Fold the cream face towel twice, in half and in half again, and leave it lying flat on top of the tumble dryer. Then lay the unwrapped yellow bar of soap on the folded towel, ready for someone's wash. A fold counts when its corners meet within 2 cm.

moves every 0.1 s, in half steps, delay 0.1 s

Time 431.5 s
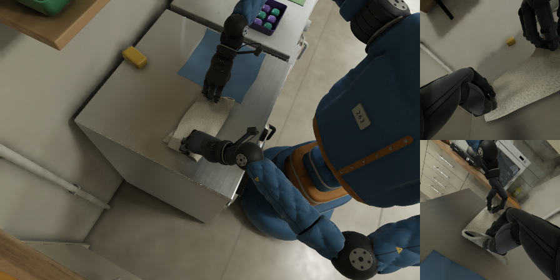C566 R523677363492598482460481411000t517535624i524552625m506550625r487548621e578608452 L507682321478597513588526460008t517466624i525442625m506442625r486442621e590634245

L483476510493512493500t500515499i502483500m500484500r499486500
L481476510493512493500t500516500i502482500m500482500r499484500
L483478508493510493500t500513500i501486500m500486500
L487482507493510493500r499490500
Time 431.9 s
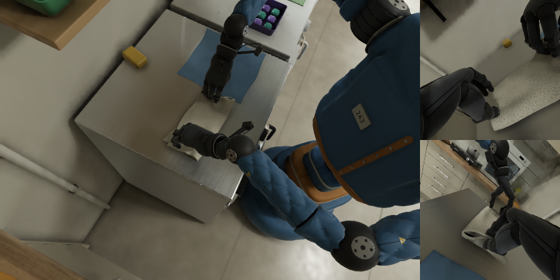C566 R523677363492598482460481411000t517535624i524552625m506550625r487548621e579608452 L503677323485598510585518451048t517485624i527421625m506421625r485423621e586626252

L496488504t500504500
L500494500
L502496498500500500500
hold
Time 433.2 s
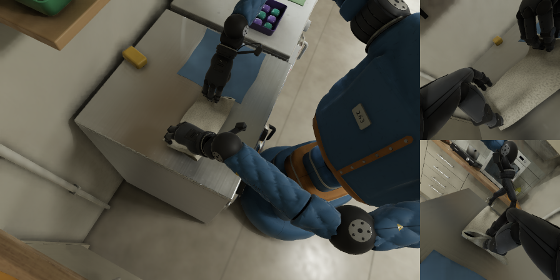C566 R523677363492598482460481411000t517535624i524552625m506550625r487548621e579608452 L503678322494600504580507441073t517498624i528409625m506408625r483408621e585625257

L505514494498506496500
L502516498
L500514500
L500512500
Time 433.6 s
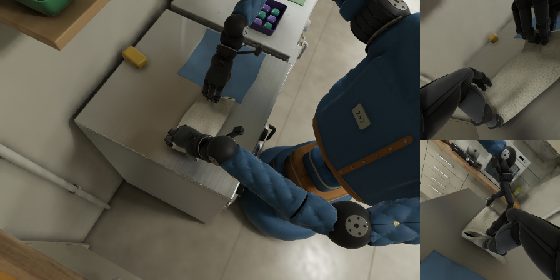C566 R523677363492598482460481411000t517535624i524552625m506550625r487548621e579608452 L503682321497600503578504438074t516499624i528409625m506408625r483408621e585626259

L502510500
L502506500
hold
hold
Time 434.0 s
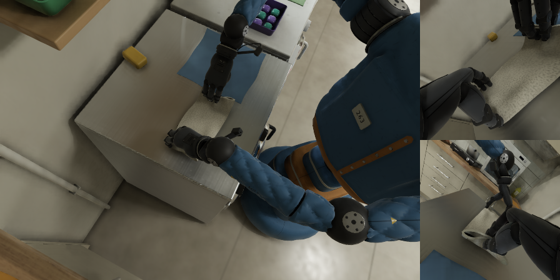C566 R523677363492598482460481411000t517535624i524552625m506550625r487548621e578608452 L502685322497600503578504438074t516499624i528409625m506408625r483408621e586628261

hold
L504500496e498494504
L504500498t500502500i500497500m500497500r500497500
L502500500
L502500502t500503500i500497500m500497500
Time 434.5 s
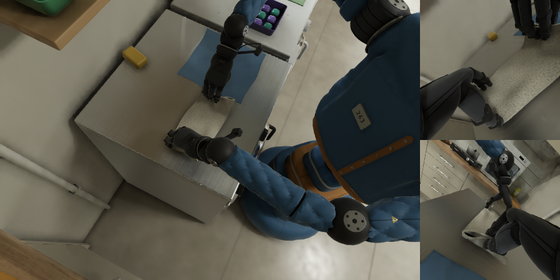C566 R523677363492598482460481411000t517535624i524552625m506550625r487548621e578608452 L502685321496600503578505438076t516500624i528407625m506407625r483406621e585627262

L500498504500502500500t500504500i500496500m500495500r500497500
L500498504t501504500
L502498504498502500500t501505500i501493500m500492500r500496500
L500496502t500503500
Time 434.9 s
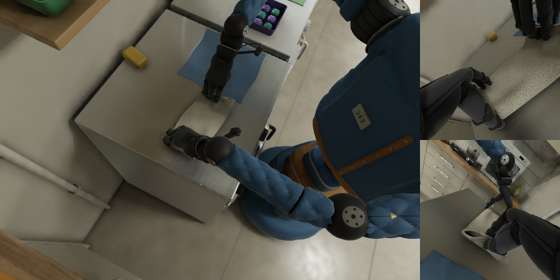C566 R523677363492598482460481411000t517535624i524552625m506550625r487548621e578608452 L501685322497600503578504437084t516503624i528404625m506403625r483403622e585627264

L500496502500502498500t500504500i501493499m500492500r500495500
L502498504500502498500t500503499i501495498r500496499
L502498504500502500500t500504499m500494499r500495499
L500496502i500499500
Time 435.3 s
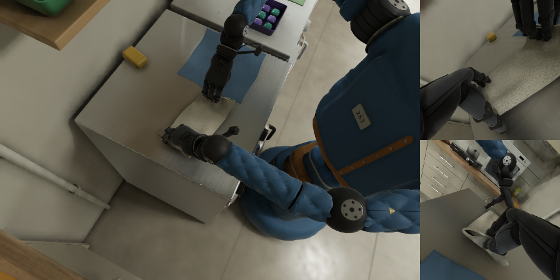C566 R523677363492598482460481411000t517535624i524552625m506550625r487548621e578608452 L500685323498600502577503436096t517509623i529396624m506394625r482398621e585627268

Lr500498500
Lm500499500
Li500501500m500501501
Lm500502501
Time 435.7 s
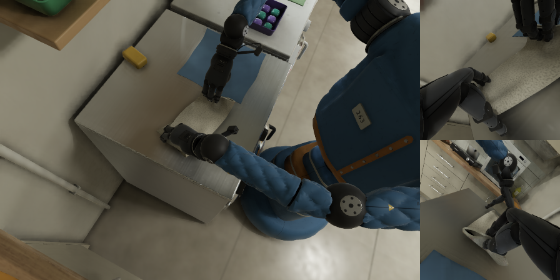C566 R523677363492598482460481411000t517535624i524552625m506550625r487548621e578608452 L500685324497600503577504436096t517511622i529396624m506392624r482395621e585627269

hold
Lm500503500
hold
L508496497m500503500
L515496494500498500500
L519498490498494500500
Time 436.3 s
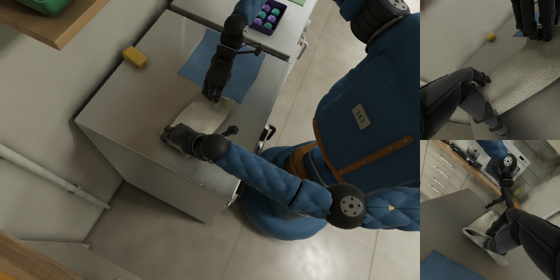C566 R523677363492598482460481411000t517535624i524552625m506550625r487548621e578608452 L500685323497600502577504436096t517511622i529396624m506394624r482395621e585627266

L524498486500492500500m500502501
L526498487500492500500
L528498485500490500500
L525498489500492498500
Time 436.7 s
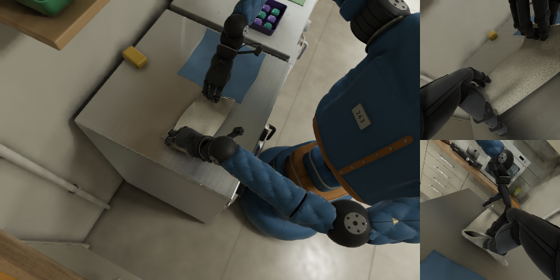C566 R523677363492598482460481411000t517535624i524552625m506550625r487548621e578608452 L504685321497600502580504440096t517511622i529396624m506395625r482395621e586627259

L519496490500494498500
L511486495m500501500
L506474497t500498501i499506501m500503500r500503500
L502466498t500492501i499511501m500507500r501509500
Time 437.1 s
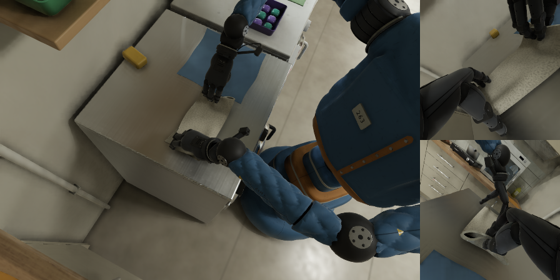C566 R523677363492598482460481411000t517535624i524552625m506550625r487548621e578608452 L507684319497600502583503444096t517511622i529396624m506395625r482395621e586626253

L500464500500502500500t500488501i499514501m500511500r501512500
L498474504500506502500t500488501i499512500m500511500r501512500
L496486504502506502500i500504500m500511500r500505500
L494494503502508502500t500497499i500503500m500505500r500505500
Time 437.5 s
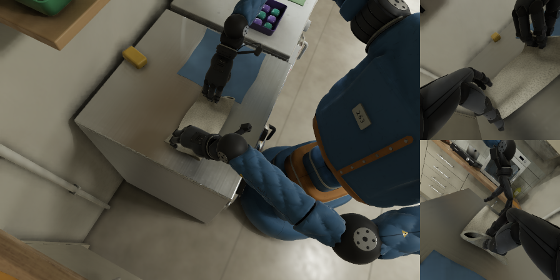C566 R523677363492598482460481411000t517535624i524552625m506550625r487548621e578608452 L506678320497600502581504442072t517498626i527412625m506408625r483409621e586624253

L492494503502508502500t500497498m500504500r500504500
Lt500502500i500503500
Lt500489500i499509499m500506499
Lt500497500i500501500m500501500r500501500
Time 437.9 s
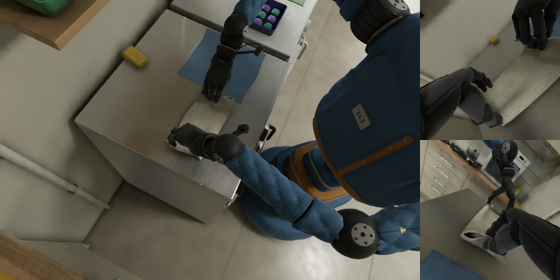C566 R523677363492598482460481411000t517535624i524552625m506550625r487548621e578608452 L505678321496600503579505439066t517496624i527414625m506413625r484413621e585624255

Lt500491500i500503500m500502500
Lt500502499i500495500m500498500
hold
L504498498t500502500i500498500m500501500r500502500
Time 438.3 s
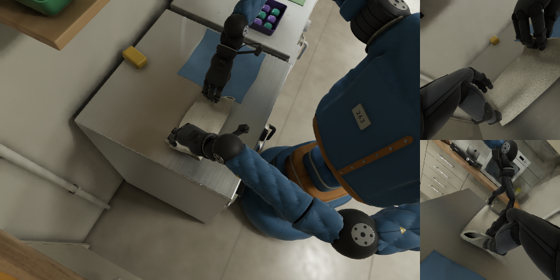C566 R523677363492598482460481411000t517535624i524552625m506550625r487548621e579608452 L505678321496600503579505439056t517489624i527417625m506415625r484413621e585624255

L507504493500498500500m500501500
L511512489500494500500i500501500
L507512493e500502496
L498510498e499500510
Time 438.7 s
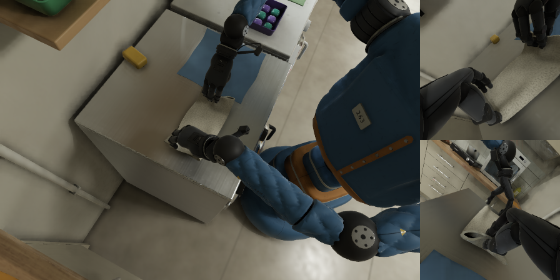C566 R523677363492598482460481411000t517535624i524552625m506550625r487548621e579608452 L506679320496600503580505440060t517491624i527415625m506415625r484415621e586625253

L492506503
R502496498 L491504505
L491504507
L491506505
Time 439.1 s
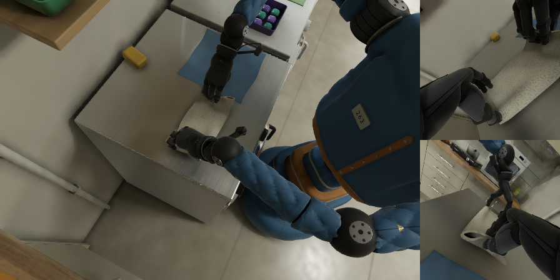C566 R523677363492598482460481411000t517535624i524552625m506550625r487548621e578608452 L503682320496600503580505441059t517491624i527415625m506415625r484415621e585625258

L493508505
L494508503
L496506502
L500506500t500501500i500501500r500502500
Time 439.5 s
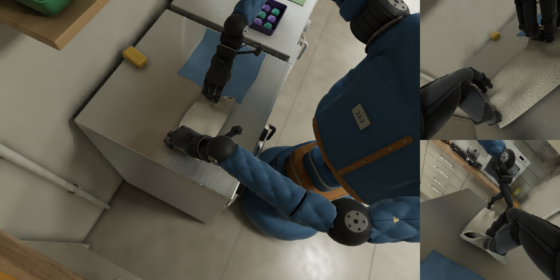C566 R523677363492598482460481411000t517535624i524552625m506550625r487548621e578608452 L501684321496600503580505441059t517491624i527415625m506415625r484415621e585626261

Lt500497500i500503500m500502500r501506500
L504500498t500492500i500505500m500503500
Lt501489499i500506500m500503500
Lt501492499m500503500r500503500
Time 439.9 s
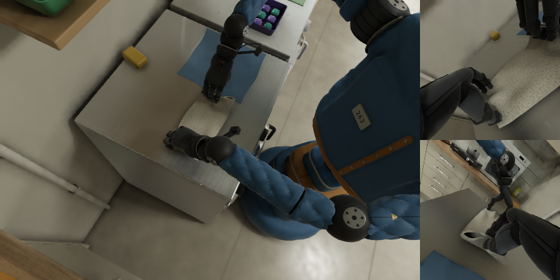C566 R523677363492598482460481411000t517535624i524552625m506550625r487548621e578608452 L501685322496600503580505441053t517488624i527419625m506417625r484421621e585627262

Li500504500m500504500r500505500
Lt500499500i500503500m500504500r501506500
Li500503500m500504500
Lt500499500i500503500r500504500
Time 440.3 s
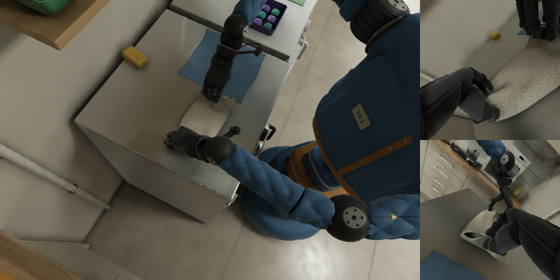C566 R523677363492598482460481411000t517535624i524552625m506550625r487548621e578608452 L501685322496600503580505441043t517482623i526423625m506422625r485426621e585627262

Lm500502500
Lm500502500r500502500
Lt499500500
L506500497t500503500i500498500m500498500r500497500
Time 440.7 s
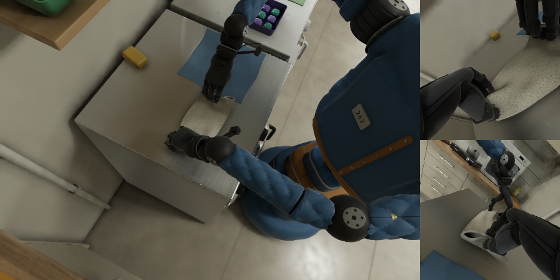C566 R523677363492598482460481411000t517535624i524552625m506550625r487548621e578608452 L501685322496600503580505441041t517482623i526425625m506424625r485429621e585627262

L511500495t500502500m500498500r500495500
L511500493t500509500i501492500m500492500r499487500
L511500495498502498500t500503501i500497500m500498500r499494500
Lt500509501i501493500m500493500r499492500
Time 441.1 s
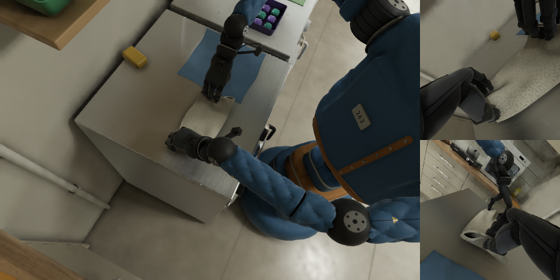C566 R523677363492598482460481411000t517535624i524552625m506550625r487548621e578608452 L502685321497600503580504440050t517486623i527419625m506419625r484419621e585627261

L504498500500502500500t500505500i500497500m500497500r500499500
L502500500500502500500t500511500i501491500m500491500r499493500
L500500502500502500500t500506500i500495500m500496500r500498500
L500500502500502500500t500511500i501491500m500493500r499493500
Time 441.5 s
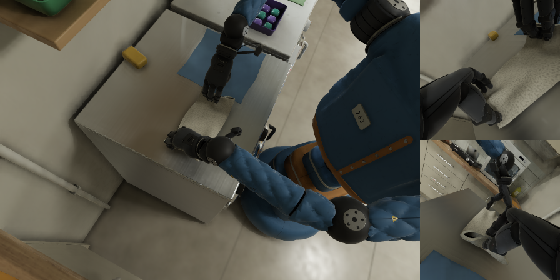C566 R523677363492598482460481411000t517535624i524552625m506550625r487548621e578608452 L502685321497600502579504439062t517492624i527414625m506413625r484415621e585627262

L502500502500502500500t500509499i501493499r500496500
L502500502500502500500t500514499i501488499m500489500r499491500
L500500502500502500500t500511498i501492499r500495500
L500498502500502500500t500514498i501488499m500487499r499491500
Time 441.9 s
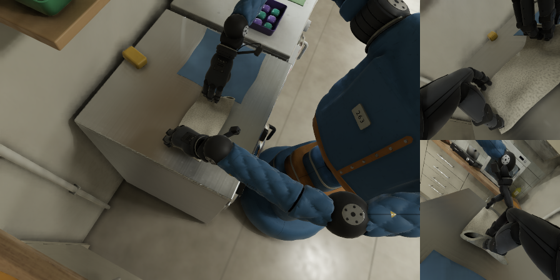C566 R523677363492598482460481411000t517535624i524552625m506550625r487548621e578608452 L501685322497600502578503438083t517503624i528403624m506405625r483407621e585627264

L502498504500502500500t500514496i501491499m500486498r499491500
L504498502500502500500i500498500m500488498
Lt500499500i500503501m500493499
Lt500493503i500504501m500498500
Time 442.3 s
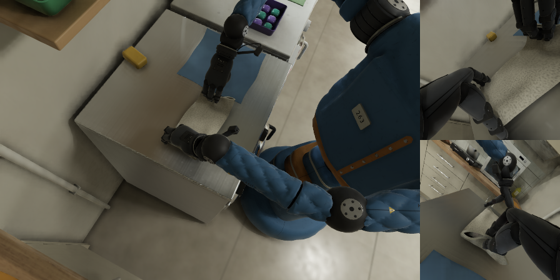C566 R523677363492598482460481411000t517535624i524552625m506550625r487548621e578608452 L500685323498600502577503437096t517518620i529396624m506390623r482398621e585627267

Lt500492503m500505501
Lm500507502
Lm500507501
Li500496499
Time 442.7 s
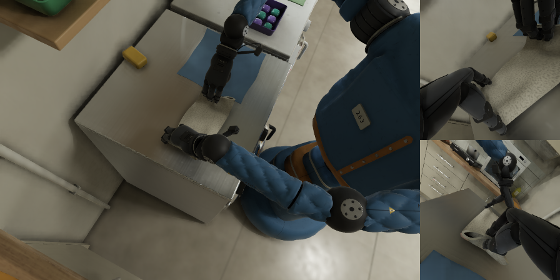C566 R523677363492598482460481411000t517535624i524552625m506550625r487548621e578608452 L500685323498600502577503437095t517510623i528401626m506395624r482398621e585627267

Li501495498m500502500
L504498498
Li500496498
hold
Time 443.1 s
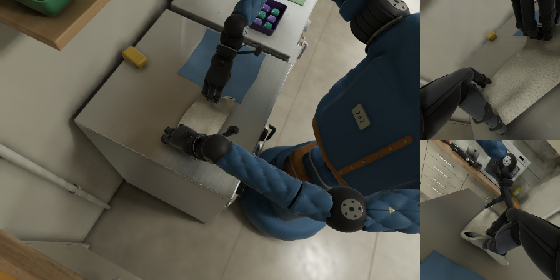C566 R523677363492598482460481411000t517535624i524552625m506550625r487548621e578608452 L500685323498600502577503437095t517510623i528400625m506397624r482398621e585627267

hold
L504486498i501495498
L506472497t500495500i500499498m500504500r500502500
L515454492504498502500t500489500i499506499m500509500r501508500
L528442481508494505500t500486500i499511499m500513500r501511500
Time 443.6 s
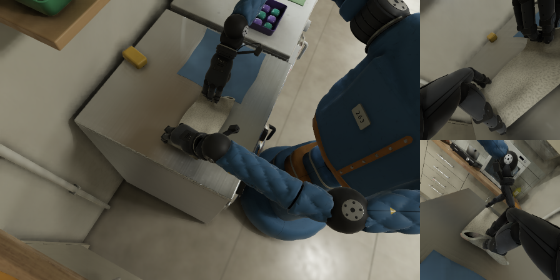C566 R523677363492598482460481411000t517535624i524552625m506550625r487548621e578608452 L501682323497600502577503437091t517506623i529399625m506399624r483399621e585625262

L544442464509494507500t500487500i499513500m500513500r501511500
L557446454509494507500t500488500i499514500m500512500r501511500e518478391
L566458445510494505500t500494500i499507500m500505500r501510500e530482389
L573472435510494505500t500496500i499505500m500505500r500505500e542496392
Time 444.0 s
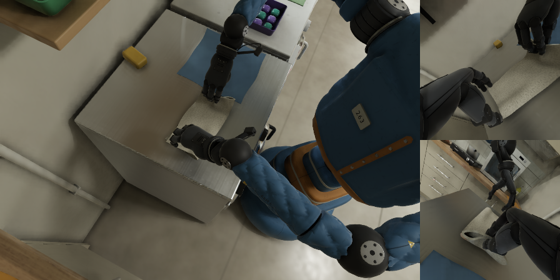C566 R523677363492598482460481411000t517535624i524552625m506550625r487548621e578608452 L508671317492599508580511441062t517492623i527414624m506413624r484412621e587621244

L576484430510494503500t500491500i500505500r500504500e551506395
L576486428512494503500t500500501i500501500m500501500r500501500e558512404
L576488428510494505500t500496500i500503500m500502500r500502500e566512408
L574486427510494505500t500503500i500499500m500501500e573508415
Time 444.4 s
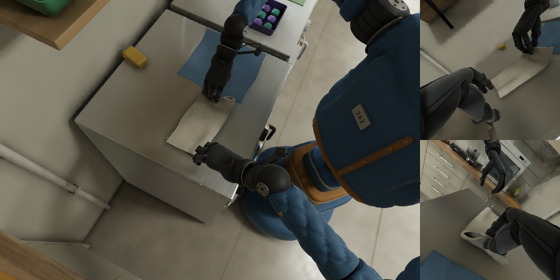C566 R523677363492598482460481411000t517535624i524552625m506550625r487548621e578608452 L524667302487598515582519446049t517485624i527420624m506418624r484418621e598622221

L574488427510494505500e579508422
L574486427510494505500
L574488427510494505500
L570488431510494505500
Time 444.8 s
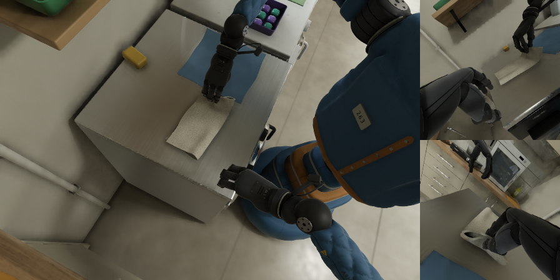C566 R523677363492598482460481411000t517535624i524552625m506550625r487548621e578608452 L539664287482596521583526451052t517487624i527419624m506419624r484419621e616623203

L560490442510494505500
L547492455510494505500
L529494473
hold
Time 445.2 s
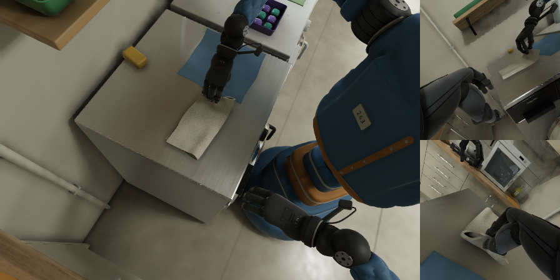C566 R523677363492598482460481411000t517535624i524552625m506550625r487548621e578608452 L553662274476593527584534458052t517487624i527419624m506419624r484419621e637624191

L502498498500500500500
hold
R502496498
R499482490504500498500
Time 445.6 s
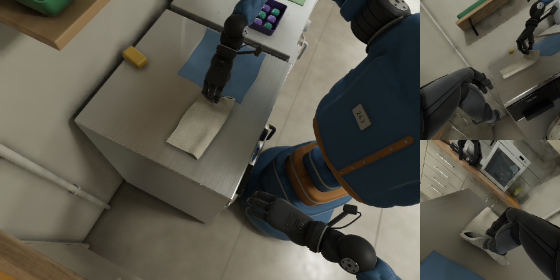C566 R523677363492598482460481411000t517535624i524552625m506550625r487548621e578608452 L553662273476593527584534458052t517487624i527419624m506419624r484419621e637624191

R492466481508502497500
R487454472513502495500 L502498500
R485452468513502493500e461468470
R484450464513504493500
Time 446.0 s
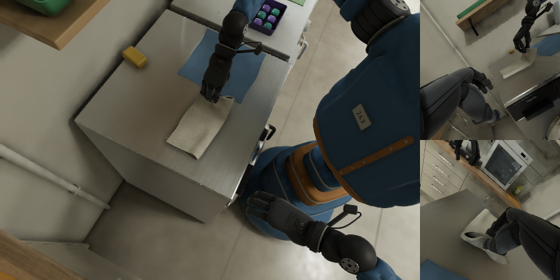C566 R521670359495599489458488410000t517535624i524552625m506550625r487548621e572603447 L553662273476593527584534458052t517487624i527419624m506419624r484419621e637624191

R484454464513504495500
R482458462513504495500
R478464457513502495500
R475474453511502495500
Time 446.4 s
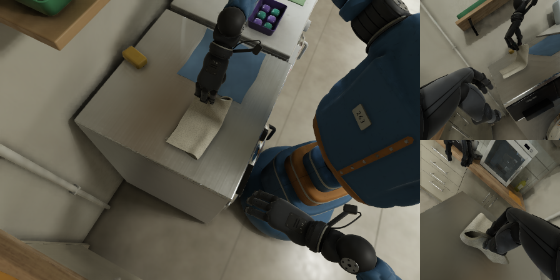C566 R518662352499600497456497410000t517534624i524552625m506550625r487548621e566598441 L553662273476593527584534458052t517487624i527419624m506419624r484419621e637624191

R473488451511504493500
R471500451511504493500e453478427
R473512453513502495500
R475522455513502495500
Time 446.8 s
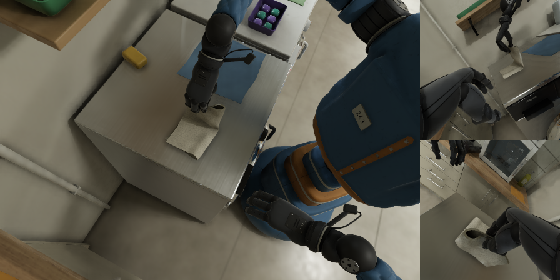C566 R510660341505600507454508412000t517534624i524552625m506550625r487548621e554592423 L553662273476593527584534458052t517487624i527419624m506419624r484419621e637624191

R476530459513504495500
R478536463511504495500
R481540468511502495500
R487540474511502495500
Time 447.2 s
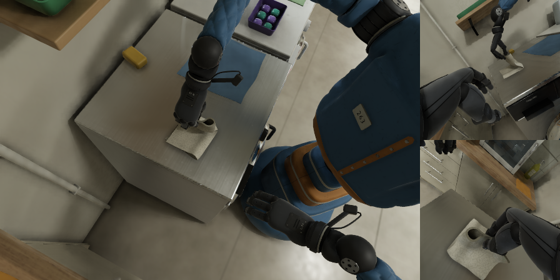C566 R505667332510598516452518414000t517534624i524551625m506550625r487548621e547594409 L553662273476593527584534458052t517487624i527419624m506419624r484419621e637624191

R490534479510504497500
R493520487508502499500
hold
R502498502500500500500
